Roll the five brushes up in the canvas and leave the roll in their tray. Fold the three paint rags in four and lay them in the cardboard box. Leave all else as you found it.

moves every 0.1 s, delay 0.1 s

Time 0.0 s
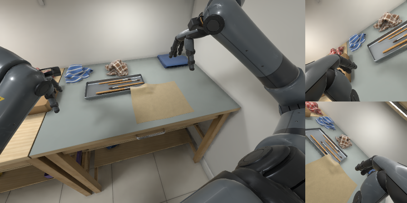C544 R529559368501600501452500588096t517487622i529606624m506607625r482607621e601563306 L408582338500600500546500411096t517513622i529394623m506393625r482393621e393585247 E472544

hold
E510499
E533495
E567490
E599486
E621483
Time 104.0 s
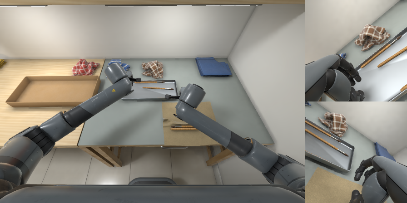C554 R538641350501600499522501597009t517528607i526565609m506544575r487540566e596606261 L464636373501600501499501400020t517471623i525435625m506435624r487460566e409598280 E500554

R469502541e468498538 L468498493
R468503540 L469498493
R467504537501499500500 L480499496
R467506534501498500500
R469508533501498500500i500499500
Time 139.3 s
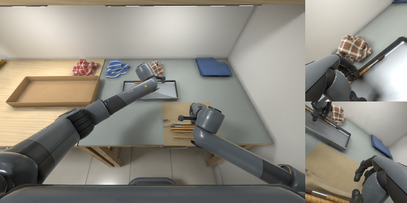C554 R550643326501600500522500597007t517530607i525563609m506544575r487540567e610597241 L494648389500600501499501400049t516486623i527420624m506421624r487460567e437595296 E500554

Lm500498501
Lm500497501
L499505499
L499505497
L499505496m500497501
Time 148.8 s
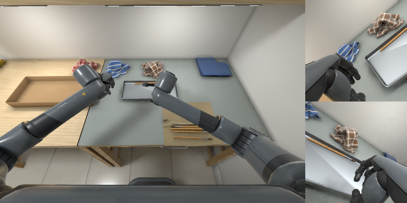C554 R515641367501600499522501597007t517530607i525563609m506544575r487540567e575603284 L439633365500600501499501400030t517477623i526430624m506430624r487460567e391591265 E500554

R465512535
R468511532501501501500
R480506520
R493502506
hold
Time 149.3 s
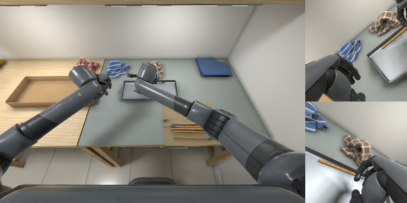C555 R498645383501600499524501597008t517529607i526564609m506544575r487540567e555596295 L437633364500600500499500400030t517477623i526430624m506430624r487460567e390591263 E500554

hold
hold
hold
hold
L500500500
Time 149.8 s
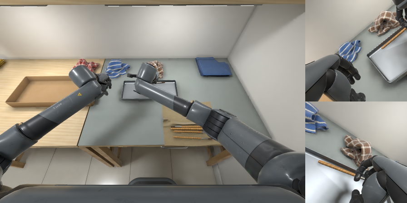C554 R498645383501600500524500597008t517529607i526564609m506544575r487540567e555596295 L437633364500600500499500400030t517477623i526430624m506430624r487460567e390591264 E500554

R501500500 L500500500
hold
hold
hold
R500500503500497500500t500495501i500505500
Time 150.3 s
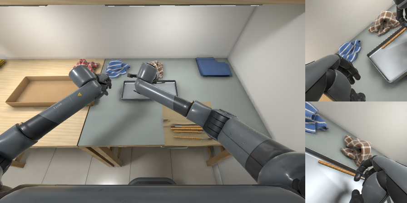C554 R498645383501600500524500597008t517529607i526564609m506544575r487540567e555596295 L437633364500600500499500400030t517477623i526430624m506430624r487460567e390591264 E500554

R501501505500493500500t500497500i500503500
R502501506500491500500t500493500i501507500 L500500500
R502500506501491500500t500498500i500502500
R502500507501491500500t500493500i501506500
R502501507500491500500t500497500i500502500
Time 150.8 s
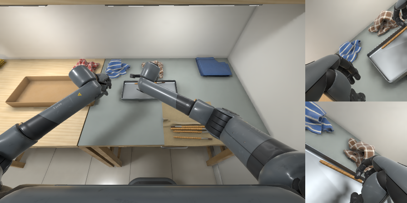C554 R499646386501600500511500599017t517523608i526570609m506544575r487540567e557595295 L437633364500600500499500400030t517477623i526430624m506430624r487460567e390591264 E500554

R502501507500492500500t500493501i501507500
R502500506500492500500t500491505i501509505
hold
R501500501
R500500500t500498501
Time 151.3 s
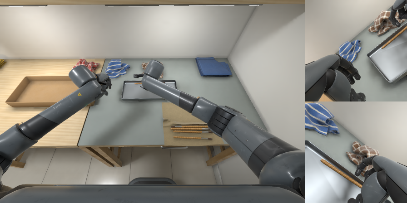C554 R500646389501600500498500600035t517511612i527582614m506544575r487540567e559594297 L437633364500600500499500400030t517477623i526430624m506430624r487460567e390591264 E500554

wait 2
R500511501
R499520503
R499518502
R499509501
R499506500
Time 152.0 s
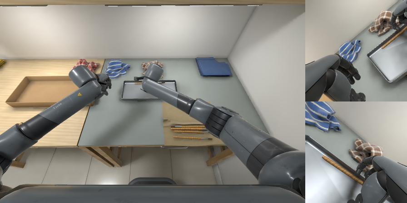C554 R499652390501600500499500600035t517511613i527582614m506544575r487540567e556595296 L437633364500600500499500400030t517477623i526430624m506430624r487460567e390591264 E500554

R500506499
R501506500i500502501
R501505500499500500500
Ri500503501
hold
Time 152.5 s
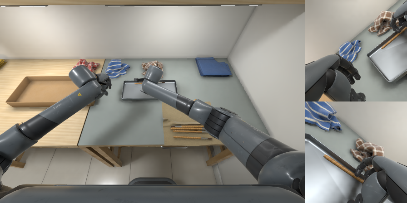C554 R499653390501600501498499600035t517511613i527580614m506544575r487540567e556595296 L437633365500600500499500400030t517477623i526430624m506430624r487460567e390591264 E500554

Ri500504501
R501504499
R501504498
R501505497i500504501
R501505496
R501505495
